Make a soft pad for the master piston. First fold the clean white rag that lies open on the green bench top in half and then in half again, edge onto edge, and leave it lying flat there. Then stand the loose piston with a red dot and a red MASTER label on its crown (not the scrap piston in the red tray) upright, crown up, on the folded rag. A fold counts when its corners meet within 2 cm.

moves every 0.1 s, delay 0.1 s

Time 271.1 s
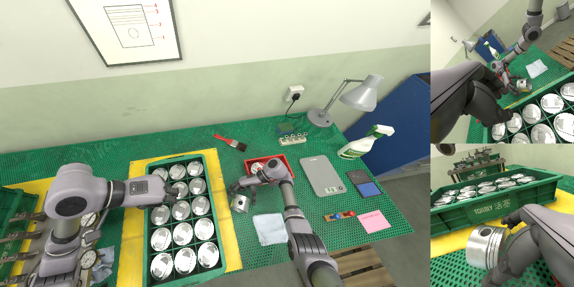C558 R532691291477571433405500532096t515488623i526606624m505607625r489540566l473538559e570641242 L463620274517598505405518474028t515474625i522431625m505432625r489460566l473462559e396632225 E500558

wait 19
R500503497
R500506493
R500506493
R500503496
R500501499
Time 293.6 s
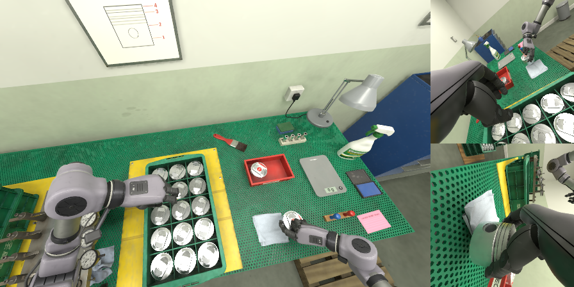C558 R586685267484571568403499477077t516501626i525594626m505593626r488543556l472541551e624611173 L463620274517598505405518474028t515474625i522431625m505432625r489460566l473462559e396632225 E500558

R540502511500503499500t500534498i498476500
R532509509500503500500
R522517506
R509518502
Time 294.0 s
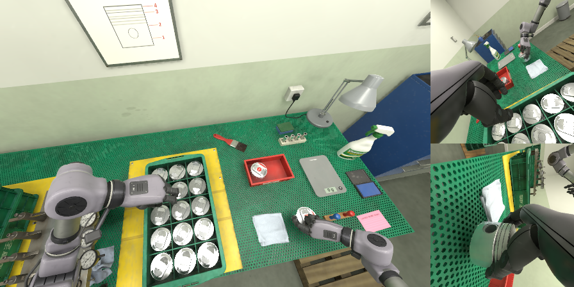C558 R601687271486571569402499481077t514501625i525593626m505592626r488543556l472541551e627609177 L463620274517598505405518474028t515474625i522431625m505432625r489460566l473462559e396632225 E500558

R503513501
R501508501500501499500
R501505500
R500503500
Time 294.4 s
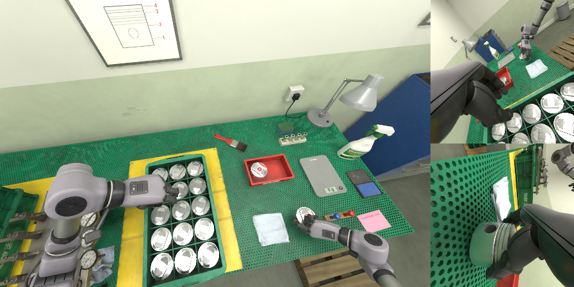C558 R602693271487571570402500482077t514501625i525593626m505592626r488543556l472541551e623616178 L463620274517598505405517474028t515474625i522431625m505432625r489460566l473462559e396632225 E500558

R500502500
hold
Rt503535498
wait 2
R500500500t501518501i499488501m500491500
